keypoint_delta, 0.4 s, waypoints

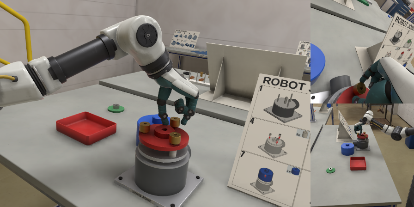R 66 235 556, 0 100 2, 95 0 30, 18, tips 15 24 124, 15 70 125, 6 44 72, -10 40 64, -22 39 56. Base. Camera 387, 3 33 94, 100 -8 0

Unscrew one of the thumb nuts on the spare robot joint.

R500501502504499522495500478t500500500i500500500m501499502r500500502l501499503 B500500500
